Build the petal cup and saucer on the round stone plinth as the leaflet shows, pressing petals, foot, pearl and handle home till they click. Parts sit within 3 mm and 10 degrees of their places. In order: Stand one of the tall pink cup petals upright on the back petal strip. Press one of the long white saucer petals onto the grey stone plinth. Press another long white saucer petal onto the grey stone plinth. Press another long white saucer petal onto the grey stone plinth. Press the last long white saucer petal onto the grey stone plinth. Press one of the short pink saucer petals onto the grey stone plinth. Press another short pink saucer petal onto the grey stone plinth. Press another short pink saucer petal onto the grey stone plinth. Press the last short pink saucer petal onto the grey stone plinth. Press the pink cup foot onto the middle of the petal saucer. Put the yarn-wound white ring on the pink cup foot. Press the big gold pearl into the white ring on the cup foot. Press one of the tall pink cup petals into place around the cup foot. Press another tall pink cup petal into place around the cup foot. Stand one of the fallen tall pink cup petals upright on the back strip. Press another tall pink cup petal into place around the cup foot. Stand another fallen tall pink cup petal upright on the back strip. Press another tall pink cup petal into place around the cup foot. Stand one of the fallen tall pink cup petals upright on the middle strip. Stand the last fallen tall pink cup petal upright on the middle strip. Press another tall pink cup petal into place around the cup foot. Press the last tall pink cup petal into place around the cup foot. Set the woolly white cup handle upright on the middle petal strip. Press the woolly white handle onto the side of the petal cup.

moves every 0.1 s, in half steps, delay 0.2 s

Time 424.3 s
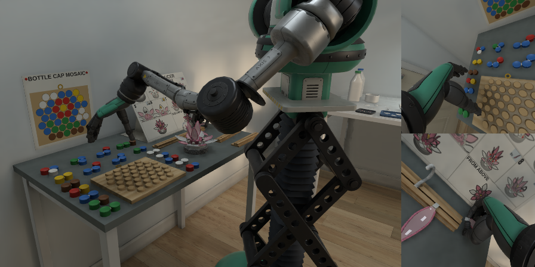C518 R499615623496600502410495544000t518535606i519556607m507544572r490540564l479539558e588523583 L433575467501600500600499500096t515512623i521394624m504394625r487393622l472396602e513533403

Rm500500497r500500497l501501498
Ri500496498m500500497l500500498
Rt500503499m500500497r500500497l500500498
hold
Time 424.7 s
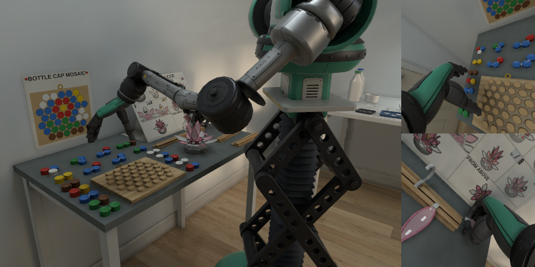C518 R499615623496600502410495544000t518535606i519556608m507544569r490540561l479540556e588523583 L433575467501600500600499500096t515512623i521394624m504394625r487393622l472396602e513533403

R500496500m500500497r500501498l500501498
R500490500
R501484502
R501480502
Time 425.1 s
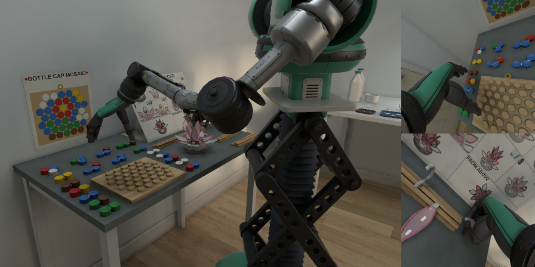C518 R499615623496600502410495544000t517535606i519555608m507544566r490541559l479540553e588523583 L433575467501600500600499500096t515512623i521394624m504394625r487393622l472396602e513533403

R501476502
R501472502
R501478502
R500484500
